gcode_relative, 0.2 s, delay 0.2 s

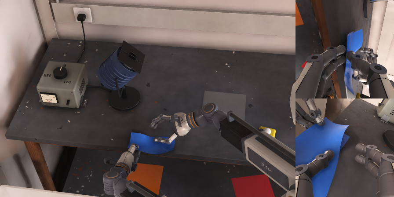R 698 -47 22, 53 73 -43, 84 -42 33, 40, tips 0 -29 145, 12 28 146, -12 28 146. L 677 68 15, 55 -72 -42, 20 -38 90, 0, tips 0 11 147, 12 -6 148, -12 -5 149. Camera -282 581 1453, 59 -36 -73, -57 -82 -6

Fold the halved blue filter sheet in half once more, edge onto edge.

T1 G91 G1 X0.0 Y0.0 Z0.0 A0.0 B0.0 C0.0 S43.0
T2 M100 (index) 0.0 -0.2 -1.2
